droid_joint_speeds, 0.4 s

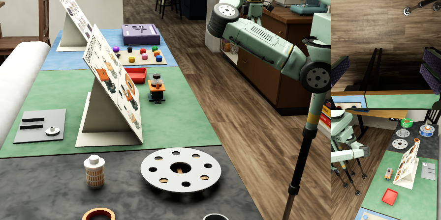R joints 27 110 69 97 67 107 49, 308 -458 161, 0 0 -100, 0 100 0, 120. Torso joints 555. Base. Camera 851 1117 549, -10 -90 -41, -99 11 1

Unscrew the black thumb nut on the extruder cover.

[-0.01, 0.00, -0.01, 0.01, 0.00, 0.00, -0.01, 0.00, 0.000, 0.086, -0.111, 0.000]
